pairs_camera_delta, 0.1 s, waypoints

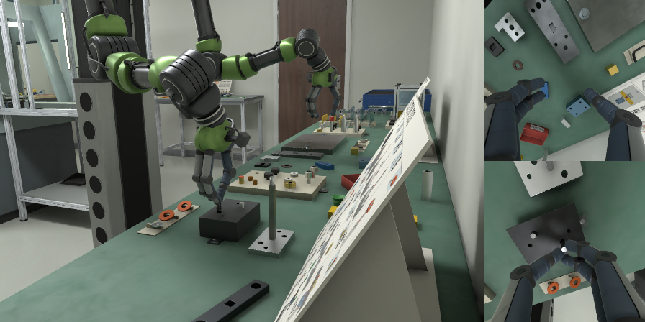R -51 66 774, 0 99 15, -62 12 -78, 0, tips 0 -9 145, 12 10 147, -12 2 144. L 276 -163 1318, 3 97 23, 90 -13 43, 60, tips 0 39 146, 12 -38 146, -12 -38 146. Base. Camera 313, -3 -97 -23

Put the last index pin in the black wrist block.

R: position x=+0 y=+7 z=+1 rotation rx=-0.1 ry=-0.2 rz=-0.4 thumb thumb_x=+0 thumb_y=+7 thumb_z=-3 index index_x=+0 index_y=-10 index_z=-4 middle middle_x=+0 middle_y=-1 middle_z=+0 | L: position x=+0 y=+0 z=+0 rotation rx=+0.1 ry=+0.1 rz=+0.1 grip=-1 thumb thumb_x=+0 thumb_y=-1 thumb_z=+0 index index_x=+0 index_y=+0 index_z=+0 middle middle_x=+0 middle_y=+0 middle_z=+0
